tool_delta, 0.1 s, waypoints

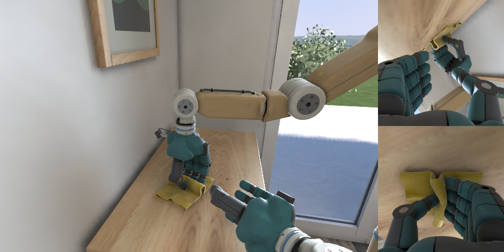R -10 440 605, 1 100 1, 53 -1 85, 11, tips 0 -18 178, 43 19 183, 14 19 183, -14 19 183, -43 19 183. L 100 371 439, -40 21 89, -80 -56 -23, 49, tips 0 39 180, 43 -36 184, 14 -36 184, -14 -36 184, -43 -36 184. Camera 1423, 0 38 93, 100 0 0

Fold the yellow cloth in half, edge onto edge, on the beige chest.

R501500490501500500495t500503500i500498500m500498500r500498500l500498500 L500500500500500500501t500501500i500500500m500500500r500500500l500500500
